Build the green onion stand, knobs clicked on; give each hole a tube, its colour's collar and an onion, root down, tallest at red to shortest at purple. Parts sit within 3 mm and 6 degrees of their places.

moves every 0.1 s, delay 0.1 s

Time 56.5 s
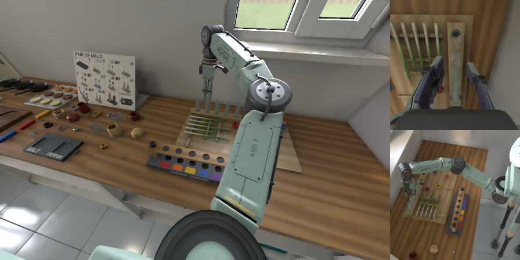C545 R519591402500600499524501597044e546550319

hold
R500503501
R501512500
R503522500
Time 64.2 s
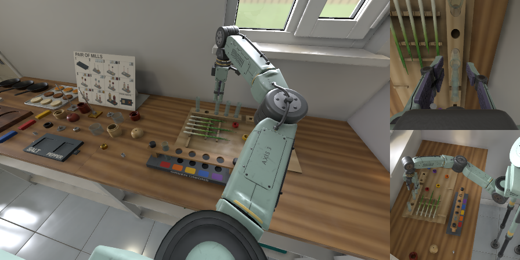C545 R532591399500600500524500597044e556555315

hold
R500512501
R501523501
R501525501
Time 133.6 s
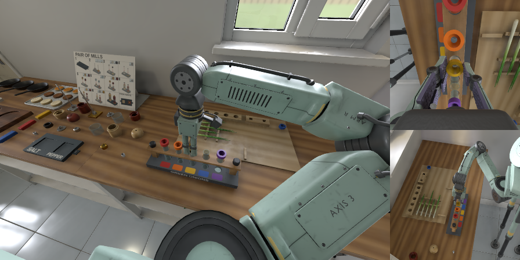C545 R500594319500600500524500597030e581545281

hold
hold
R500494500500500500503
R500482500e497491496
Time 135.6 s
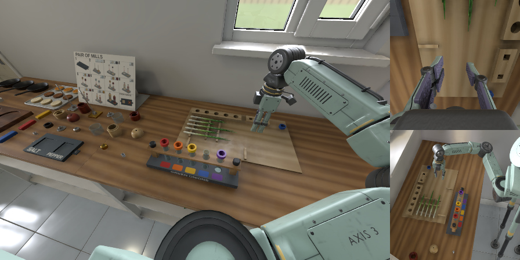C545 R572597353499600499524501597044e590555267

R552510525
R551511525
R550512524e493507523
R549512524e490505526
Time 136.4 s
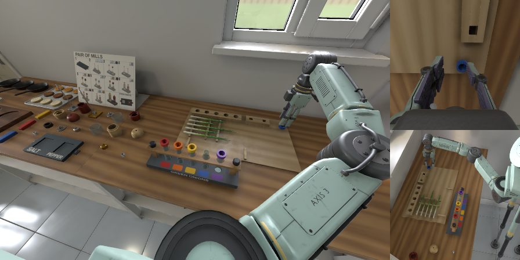C545 R613608371498600499524501597044e582563290

hold
R500499501
hold
R500507501
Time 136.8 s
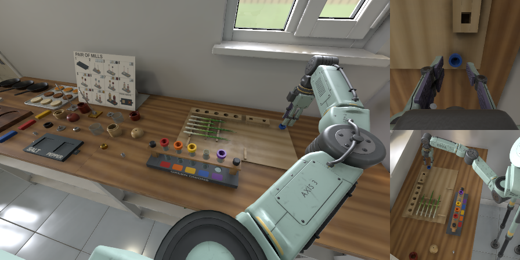C545 R615608373500600500524500597044e582563290

R501519501
R501526501
R500524500
R500515500
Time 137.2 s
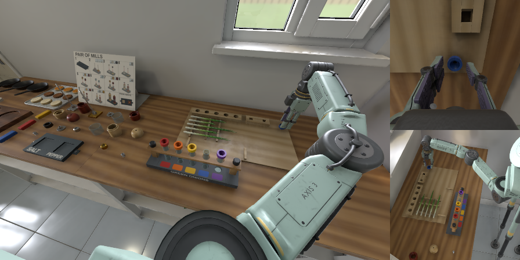C545 R615616373500600500524500597044e584567289

R500506500
hold
R500500500500500500482
R500500500
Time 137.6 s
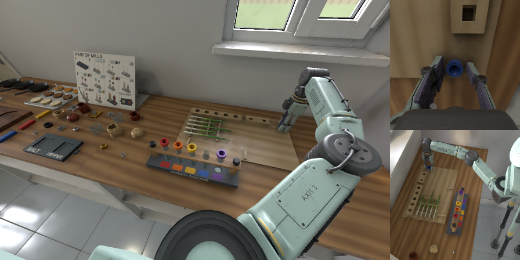C545 R615619373500600500524500597044e584568289

hold
hold
hold
hold
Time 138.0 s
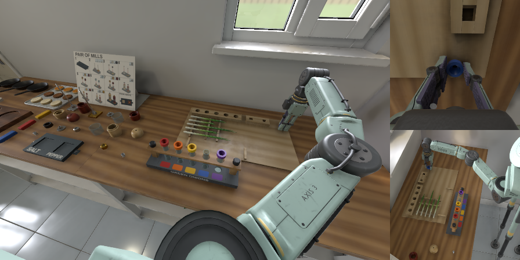C545 R615619373500600500524500597030e584568289

hold
R500500500500500500495
hold
hold
hold
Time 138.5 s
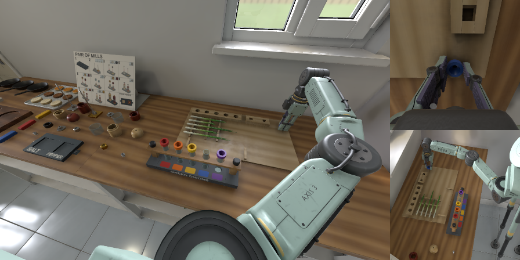C545 R615619373500600500524500597030e584568289

hold
R500485500
R497470498
R483468491e504480485
R467476481
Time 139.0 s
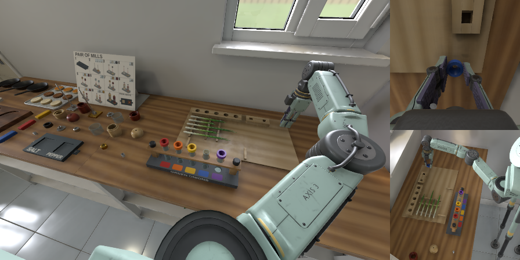C545 R613609372500600500524500597030e584563287

R458482476
R455484475
R455486475
R455487475e506489474
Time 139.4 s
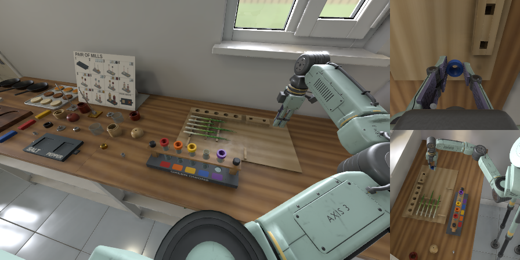C545 R595602361501600501524499597030e590559273

R454487474
R455488474
R455489475
R454488475e501491485
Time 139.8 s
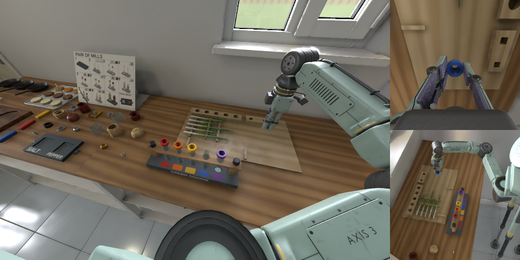C545 R578598352501600501524499597030e591556265

R453487475e499488487
R454488475e498488489
R455489475e498489491
R455488475e497488494
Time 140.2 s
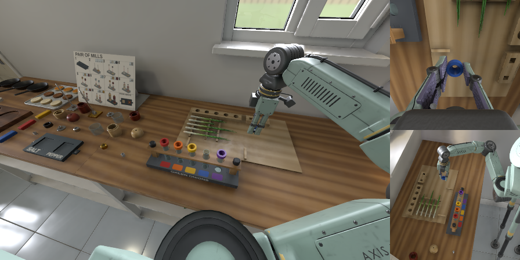C545 R556592340501600501524499597030e591550258

R454488474e496488496
R454489475e495487498
R454489475
R454489475
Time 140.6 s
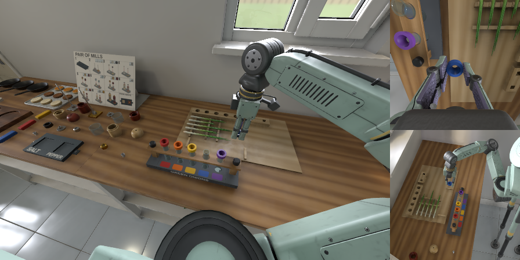C545 R537587329501600500524499597030e588544257

R454490475e492485504
R455492476e494492512
R456495477e496500519
R460499479
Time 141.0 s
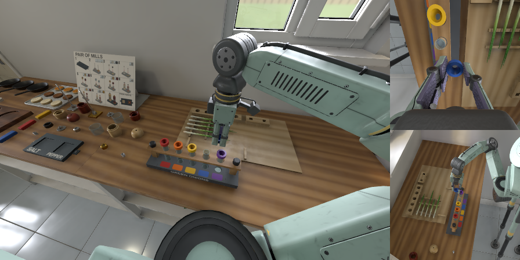C545 R518584319501600500524499597030e586540262

R476501487
R491500495
hold
hold
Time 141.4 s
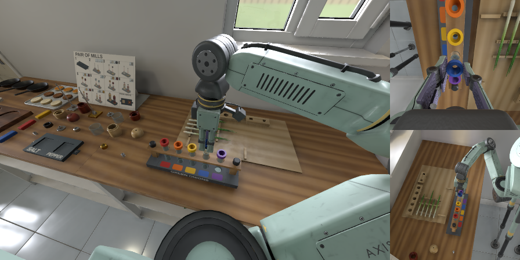C545 R512584315500600500524500597030e585539264

R499512501
R499524501
R499525501
R499516500
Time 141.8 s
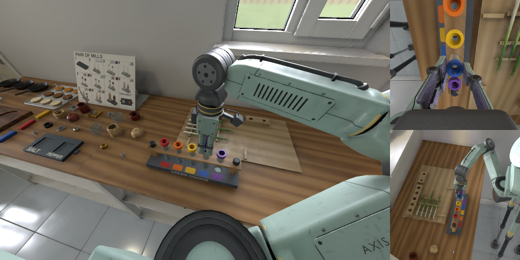C545 R512591316500600500524500597030e586542265

R500508499
hold
hold
hold
R500500500500500500511
